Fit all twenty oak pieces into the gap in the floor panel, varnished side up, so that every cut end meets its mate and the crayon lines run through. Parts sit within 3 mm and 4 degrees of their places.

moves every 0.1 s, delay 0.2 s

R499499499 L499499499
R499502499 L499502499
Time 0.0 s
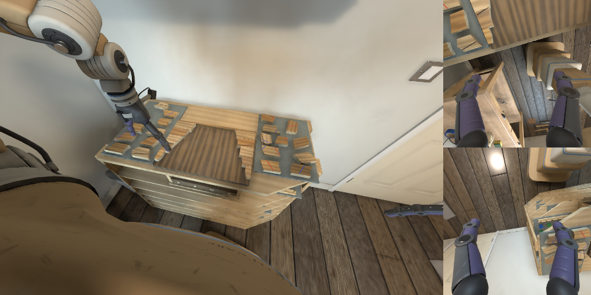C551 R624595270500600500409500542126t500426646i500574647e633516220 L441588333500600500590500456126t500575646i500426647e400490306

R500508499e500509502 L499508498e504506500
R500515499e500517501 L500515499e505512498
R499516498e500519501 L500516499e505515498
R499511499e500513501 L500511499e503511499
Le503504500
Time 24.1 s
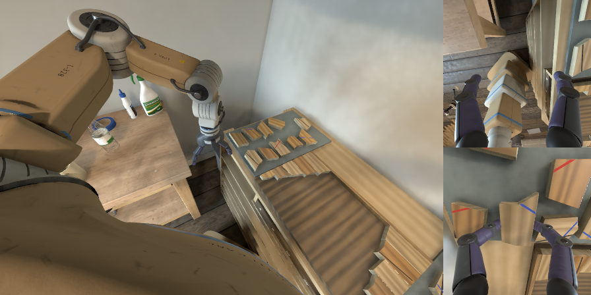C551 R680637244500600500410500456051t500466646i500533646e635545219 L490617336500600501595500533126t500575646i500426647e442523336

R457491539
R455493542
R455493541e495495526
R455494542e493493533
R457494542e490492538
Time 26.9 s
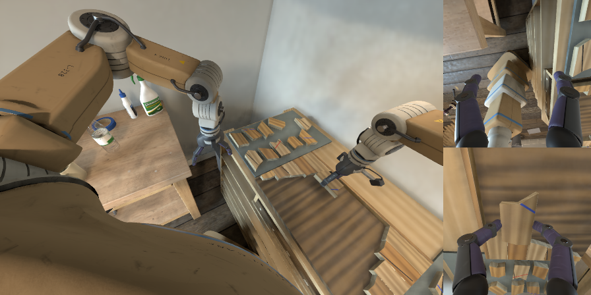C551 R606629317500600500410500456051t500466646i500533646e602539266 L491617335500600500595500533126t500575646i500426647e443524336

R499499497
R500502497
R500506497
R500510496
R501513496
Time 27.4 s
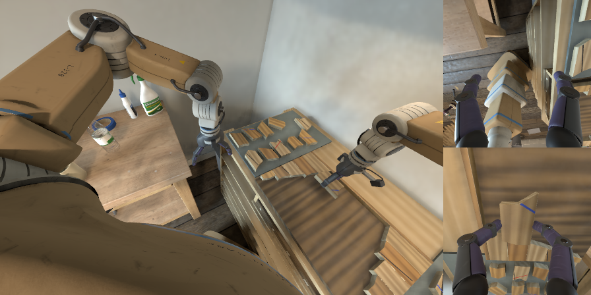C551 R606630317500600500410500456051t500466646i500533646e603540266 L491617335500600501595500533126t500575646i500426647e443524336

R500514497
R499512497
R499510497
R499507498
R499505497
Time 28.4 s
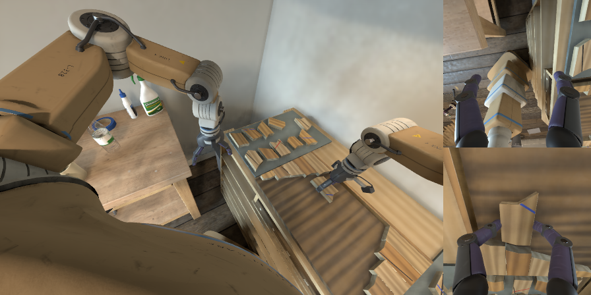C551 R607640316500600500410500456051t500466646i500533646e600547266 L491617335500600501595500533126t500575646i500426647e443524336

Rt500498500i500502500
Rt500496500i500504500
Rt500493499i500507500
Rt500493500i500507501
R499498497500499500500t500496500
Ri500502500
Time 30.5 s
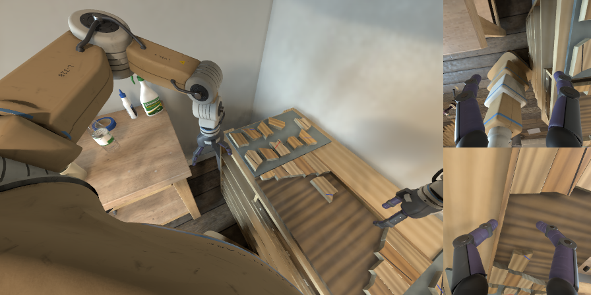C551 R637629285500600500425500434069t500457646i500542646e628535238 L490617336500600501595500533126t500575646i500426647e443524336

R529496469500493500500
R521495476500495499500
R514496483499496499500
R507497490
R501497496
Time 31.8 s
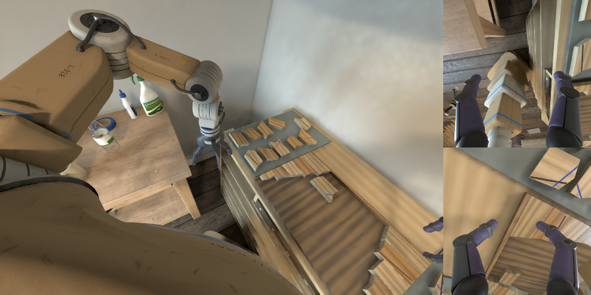C551 R654627268501600499435500424069t500457646i500542646e635533223 L490617336500600501595500533126t500575646i500426647e443524336

hold
hold
B500501498
B502504488
R498498499 B505510472
B508515457
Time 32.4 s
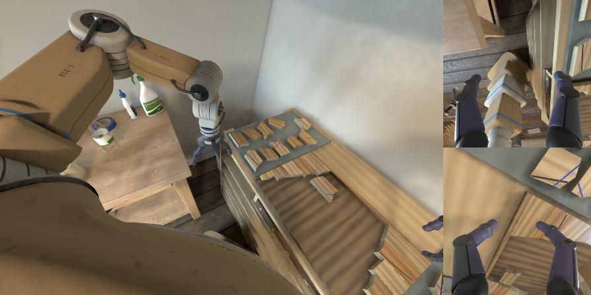C551 R654627268501600499435500424069t500457646i500542646e634533223 L490617336500600501595500533126t500575646i500426647e443524336

B510519445
B511522436
B512524433
B513524432
B512523434
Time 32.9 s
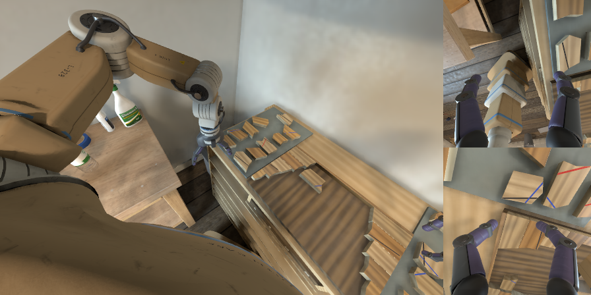C551 R654627268501600499435500424069t500457646i500542646e634533223 L490617336500600500594500533126t500575646i500426647e443524336

B510519444
B508515457
B505510473
B502504487
hold
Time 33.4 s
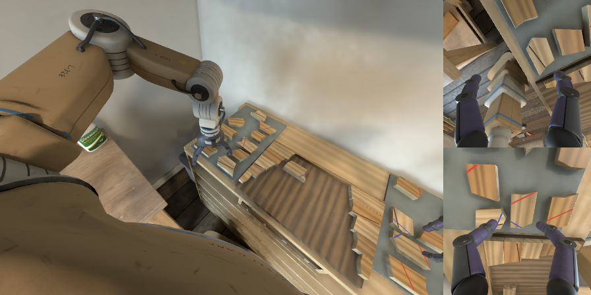C551 R654627268501600499435500424069t500457646i500542646e635533223 L491617335500600500595500533126t500575646i500426647e443524336

hold
hold
hold
R496501501
R495503501501499500500
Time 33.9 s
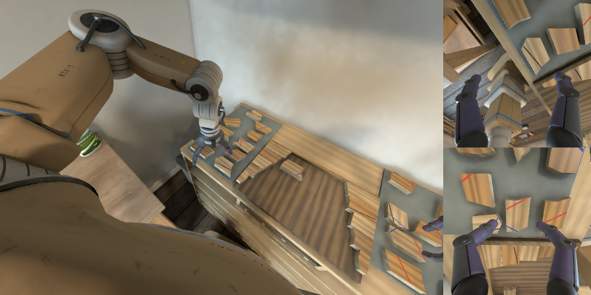C551 R654627268501600499435500424069t500457646i500542646e634533223 L490617336500600501595500533126t500575646i500426647e443524336

R496503500
R498502498
hold
R498499499
hold
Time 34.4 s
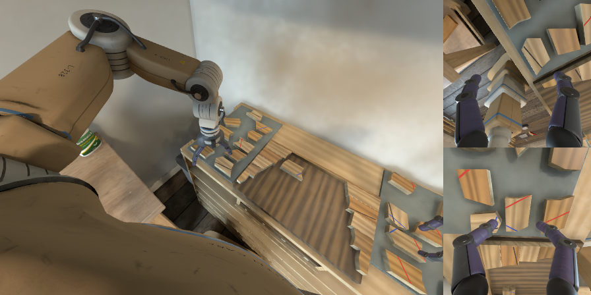C551 R653629269501600500436500423069t500457646i500542646e634534223 L490617336500600501594500533126t500575646i500426647e443524336

hold
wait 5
R499503498t500503500i500496500
R499509498t500507500i500491500
R499515498500500501500t500503500i500496500
R500518497t500499500i500501500
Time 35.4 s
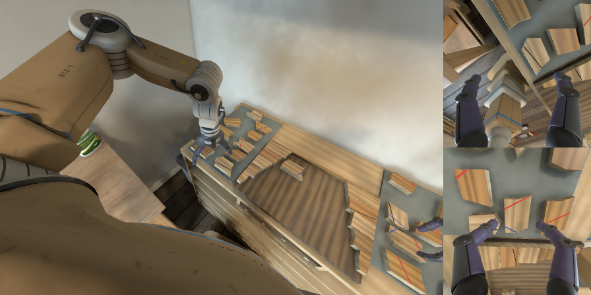C551 R654631268500600500436500423066t500459646i500541646e635534223 L490617336500600501595500533126t500575646i500426647e443524336

R500518498500500500500
R499515499
R498511499
R498507499
R499503499
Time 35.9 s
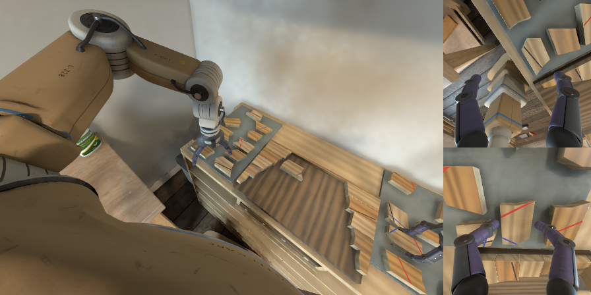C551 R654641268499600499436499423064t500459646i500539646e634540226 L490617336500600501595500533126t500575646i500426647e443524336

hold
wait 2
Rt500512500i500488500
hold
Rt500502500i500497500
Rt500506499i500488498
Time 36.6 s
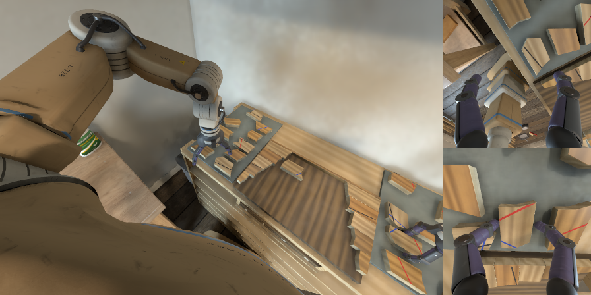C551 R654643268499600500436499423060t500461646i500538646e633541226 L490617336500600501595500533126t500575646i500426647e443524336

Rt500514497i500477494
Rt500521495i500470491
hold
Rt500522494i500470491
R499496499
R499492499
R497487501
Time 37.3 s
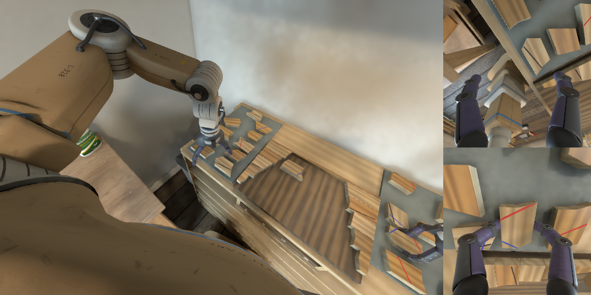C551 R654643268499600500436499423051t500466646i500533646e633541226 L490617336500600501595500533126t500575646i500426647e443524336

R493482505
R485479512
R476481519
R468485528
R462490535
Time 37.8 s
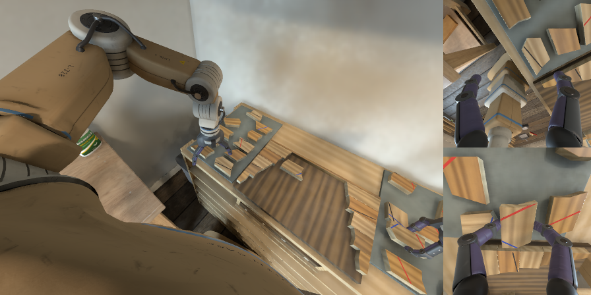C551 R650635272500600500436500423051t500466646i500533646e634538226 L490617336500600501595500533126t500575646i500426647e443524336

R459492539
R459493540
R457494542
R456495540
R454495540e466501542
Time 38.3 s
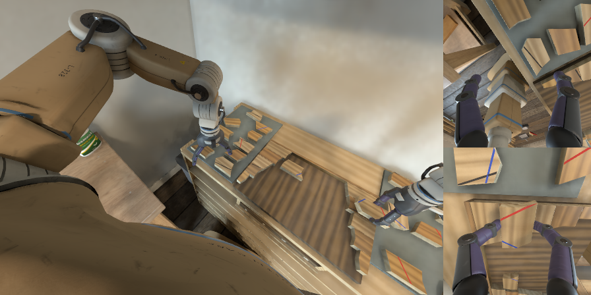C551 R630631292500600499436499423051t500466646i500533646e627537241 L490617336500600501594500533126t500575646i500426647e443524336

R456495538e462500541
R458494539
R461494537
R468496531
R474498524
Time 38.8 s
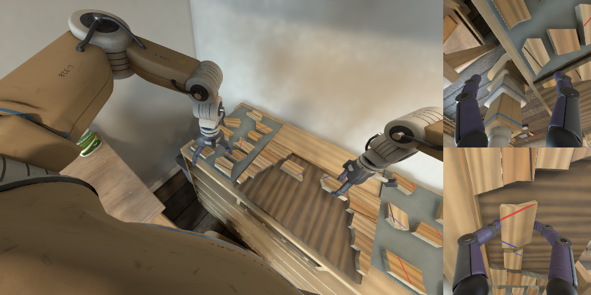C551 R607629314499600499436499423051t500466646i500533646e609537262 L491617335500600501595500533126t500575646i500426647e443524336

R482499515501499500500
R491501506
R496501500
R499500497
hold
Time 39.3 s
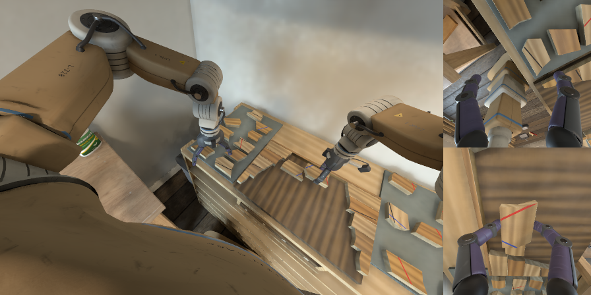C551 R597629324499600499437499423051t500466646i500533646e589541272 L491617335500600501595500533126t500575646i500426647e443524335

R500499496
hold
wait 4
R501498494
hold
hold
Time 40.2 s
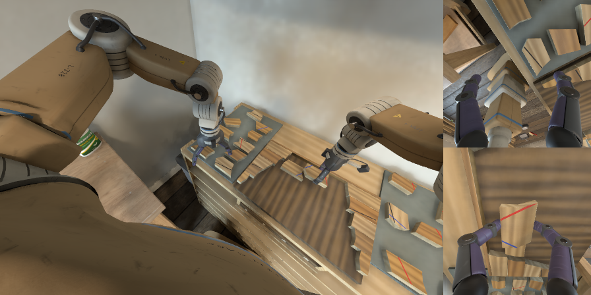C551 R597630324499600500437499423051t500466646i500533646e589541272 L491617335500600500595500533126t500575646i500426647e443524336

hold
R500502496
R502506494
R503510493500500499500
R503513492501500499500
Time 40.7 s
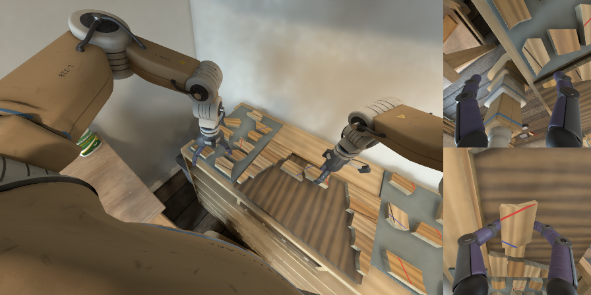C551 R597630323499600500437499423051t500466646i500533646e590541271 L491617335500600500595500533126t500575646i500426647e443524336

R502514494
R501512496
R499510498
R498506499
R497503498
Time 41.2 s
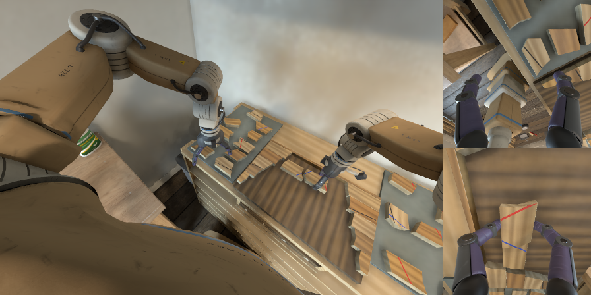C551 R599638322500600500437500423051t500466646i500533646e591546271 L490617335500600501595500533126t500575646i500426647e443524336

R497501499
hold
R498499498
hold
hold
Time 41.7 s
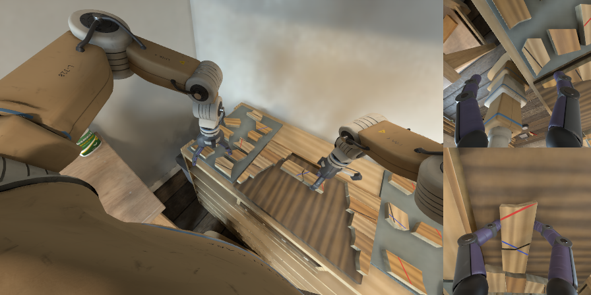C551 R598640323500600500437500423051t500466646i500533646e588548272 L491617335500600501595500533126t500575646i500426647e443524336

hold
Rt500511498i500484497
Rt500501500i500499500
Rt500498500i500502500
Rt500496500i500504500
Rt500492500i500507500
R499499496t500492500i500507500
Rt500496500i500505500
R499498496i500502500
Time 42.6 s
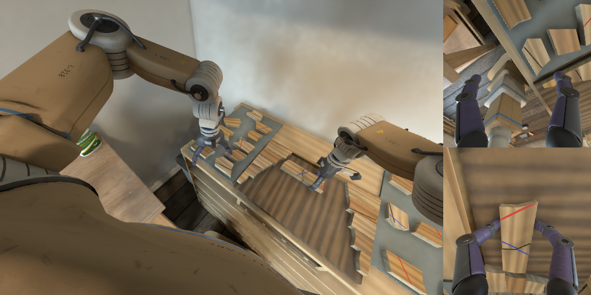C551 R598641323500600500437500423060t500461646i500538646e587549272 L491617335500600500595500533126t500575646i500426647e443524336

R499495497
R500492497
R502488494
R507483490
R514482482500499500500
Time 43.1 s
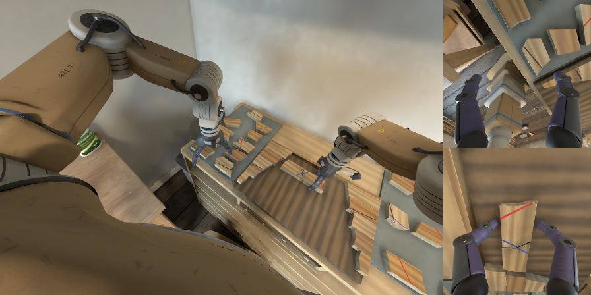C551 R598640323500600500437500423069t500457646i500542646e587548272 L491617335500600500595500533126t500575646i500426647e443524336

R521483474500497500500
R529487466499496501500
R536492460499495501500
R540496458500495500500
R542497456500495500500
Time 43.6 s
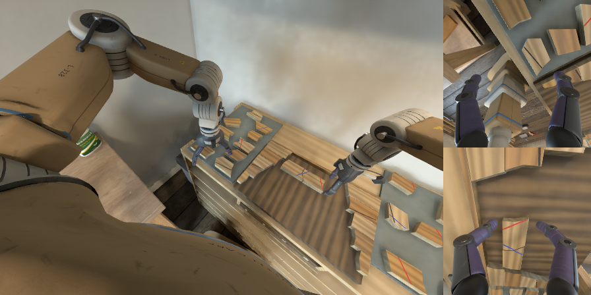C551 R607632313501600500439501421069t500457646i500542646e607540263 L491617335500600500595500533126t500575646i500426647e443524336

R542497457499495501500
R543495458499495500500
R543495458499495500500
R543495458499495500500
R543496458500496500500
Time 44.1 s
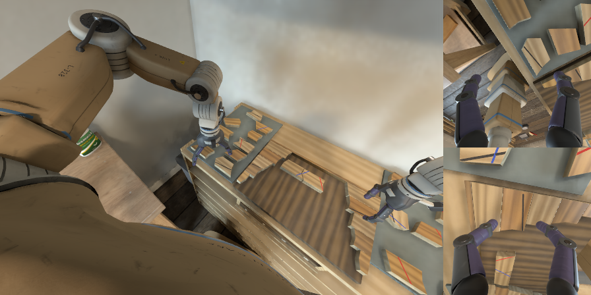C551 R628631294500600500446501416069t500457646i500542646e626536242 L490617335500600500595500533126t500575646i500426647e443524336

R541496459500496500500
R541496458500495500500
R540495459500495499500
R539496458499495499500
R540496458499495499500
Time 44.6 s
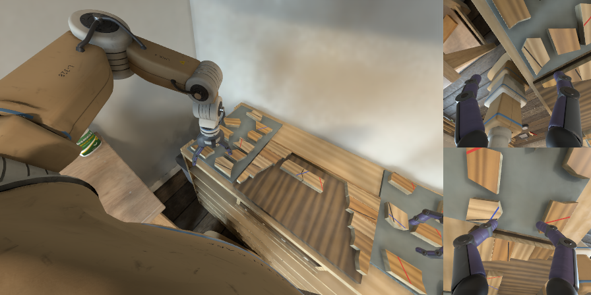C551 R653629270500600500455500411069t500457646i500542646e634535224 L490617336500600501595500533126t500575646i500426647e443524336

R538496460500495499500
R537496461500495499500
R532497466499496499500
R523500474499497499500
R515501484500498499500
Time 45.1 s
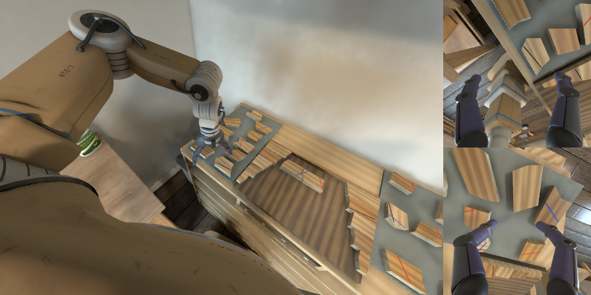C551 R675628248500600500464500407069t500457646i500542646e636535215 L490617336500600501595500533126t500575646i500426647e443524336

R507501492
R502501496
R499501498
hold
hold
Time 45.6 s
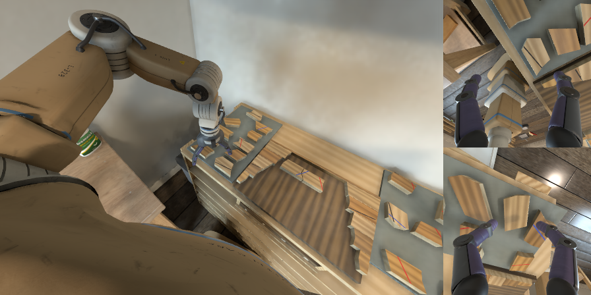C551 R684629240500600500467500406069t500457646i500542646e636538217 L490617336500600501595500533126t500575646i500426647e442524336

hold
R497498499
R497499499t500501500i500499500
R498503500t500505500i500493500
R498508501t500501500i500499500e496515513
R499514501e494521517
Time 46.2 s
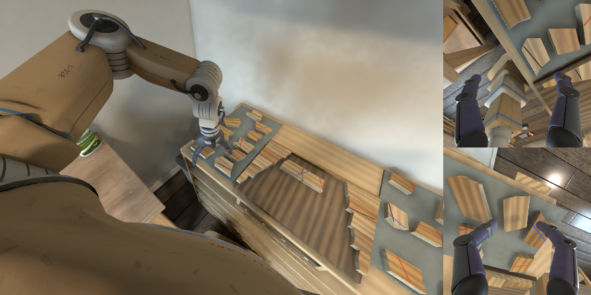C551 R684630240501600500467500406068t500457646i500542646e636538217 L490617336500600501595500533126t500575646i500426647e443524336

R499518501500500501500t500499500i500502500e493521518
R498518501e493521516
R497516500
R497512500500500499500
R498506499
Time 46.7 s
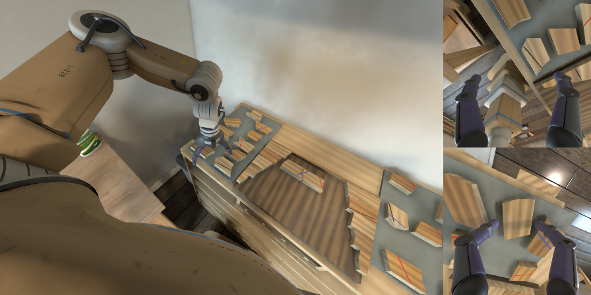C551 R684638241499600500467499406065t500459646i500540646e633547224 L490617336500600501595500533126t500575646i500426647e442524336

R497502499
hold
hold
hold
hold
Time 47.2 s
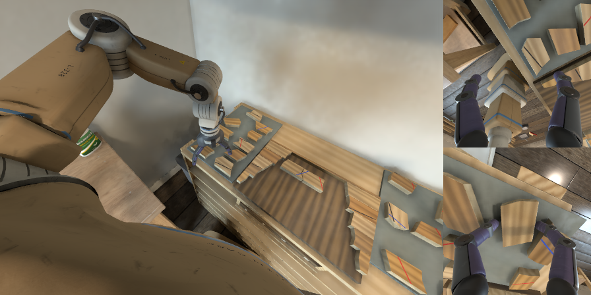C551 R684643241500600500467500406065t500459646i500540646e632551225 L490617336500600501595500533126t500575646i500426647e443524336

hold
R496497500
R495497501
R495497501
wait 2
Rt500501500i500499500
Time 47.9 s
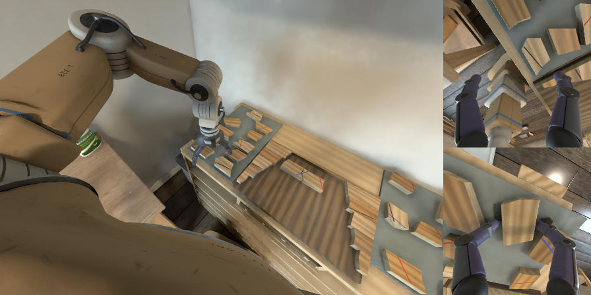C551 R684642242500600500467500406065t500459646i500540646e632550225 L490617336500600501595500533126t500575646i500426647e443524336

Rt500512500i500488500
hold
Rt500501500i500498500
Rt500505498i500491498
Rt500512497i500481495
Rt500519495i500473492
